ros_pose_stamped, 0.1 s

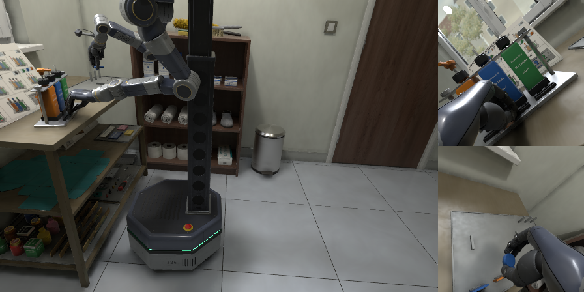R 436 -284 915, 0 0 -100, 65 -76 0, 20, tips 15 29 124, 24 63 125, 6 65 125, -10 43 56, -22 42 51. L 429 48 789, 58 -2 -81, -81 2 -58, 0, tips 14 -49 123, 22 -56 126, 3 -51 126, -13 -47 122, -28 -49 109. Base. Camera -147 1175 1199, -5 -89 -45, -100 3 5
right_pose: {position: {x: 0.4359, y: -0.2836, z: 0.9150}, orientation: {x: 0.939, y: 0.344, z: 0.001, w: 0.001}}
right_gripper: {position: 0.0201}
right_thumb: {thumb_x: 0.0149, thumb_y: 0.0291, thumb_z: 0.1242}
right_index: {index_x: 0.0238, index_y: 0.0632, index_z: 0.1251}
right_middle: {middle_x: 0.0061, middle_y: 0.0652, middle_z: 0.1252}
right_ring: {ring_x: -0.0101, ring_y: 0.0433, ring_z: 0.0558}
right_little: {little_x: -0.0219, little_y: 0.0418, little_z: 0.0508}
left_pose: {position: {x: 0.4293, y: 0.0483, z: 0.7893}, orientation: {x: -0.664, y: 0.683, z: -0.219, w: 0.211}}
left_gripper: {position: 0.0000}
left_thumb: {thumb_x: 0.0141, thumb_y: -0.0486, thumb_z: 0.1226}
left_index: {index_x: 0.0215, index_y: -0.0555, index_z: 0.1257}
left_middle: {middle_x: 0.0033, middle_y: -0.0515, middle_z: 0.1259}
left_ring: {ring_x: -0.0126, ring_y: -0.0472, ring_z: 0.1217}
left_little: {little_x: -0.0276, little_y: -0.0490, little_z: 0.1095}
base: {forward: 0.0000, left: 0.0000, turn_left: 0.000}

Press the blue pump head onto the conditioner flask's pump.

right_pose: {position: {x: 0.4454, y: -0.2419, z: 0.9256}, orientation: {x: 0.936, y: 0.351, z: 0.001, w: 0.001}}
right_gripper: {position: 0.0051}
right_thumb: {thumb_x: 0.0168, thumb_y: 0.0457, thumb_z: 0.1191}
right_index: {index_x: 0.0219, index_y: 0.0553, index_z: 0.1223}
right_middle: {middle_x: 0.0060, middle_y: 0.0566, middle_z: 0.1223}
right_ring: {ring_x: -0.0102, ring_y: 0.0430, ring_z: 0.0558}
right_little: {little_x: -0.0213, little_y: 0.0410, little_z: 0.0515}
left_pose: {position: {x: 0.4320, y: 0.0506, z: 0.7844}, orientation: {x: -0.665, y: 0.683, z: -0.217, w: 0.210}}
left_gripper: {position: 0.0001}
left_thumb: {thumb_x: 0.0152, thumb_y: -0.0493, thumb_z: 0.1221}
left_index: {index_x: 0.0206, index_y: -0.0504, index_z: 0.1240}
left_middle: {middle_x: 0.0037, middle_y: -0.0483, middle_z: 0.1244}
left_ring: {ring_x: -0.0126, ring_y: -0.0471, ring_z: 0.1217}
left_little: {little_x: -0.0275, little_y: -0.0490, little_z: 0.1095}
base: {forward: 0.0001, left: 0.0000, turn_left: 0.000}
